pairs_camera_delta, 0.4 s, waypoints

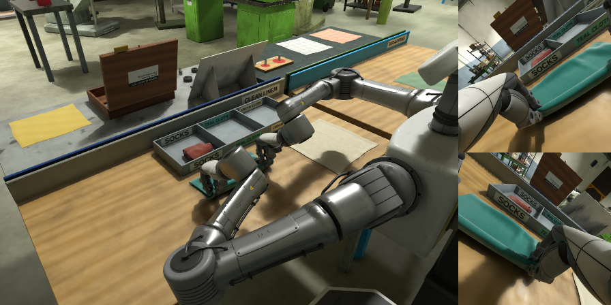R 125 33 1199, -6 76 65, -65 -52 55, 1, tips 16 35 134, 24 51 135, 8 52 136, -11 51 131. L -47 119 1081, -6 76 65, 64 53 -55, 0, tips 16 -37 135, 24 -52 135, 7 -53 135, -12 -52 132. Base. Camera 755, -1 -82 -58

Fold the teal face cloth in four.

R: position x=+5 y=+8 z=-1 rotation rx=-0.1 ry=+0.1 rz=-0.1 grip=-1 thumb thumb_x=+2 thumb_y=+21 thumb_z=-7 index index_x=-2 index_y=-11 index_z=-5 middle middle_x=-1 middle_y=-6 middle_z=-3 ring ring_x=+0 ring_y=+0 ring_z=+0 | L: position x=+4 y=+8 z=-1 rotation rx=-0.1 ry=+0.0 rz=+0.0 thumb thumb_x=+2 thumb_y=-23 thumb_z=-8 index index_x=-2 index_y=+11 index_z=-5 middle middle_x=-1 middle_y=+5 middle_z=-3 ring ring_x=+0 ring_y=-1 ring_z=+0 | base forward=+0 left=+0 turn_left=+0.0
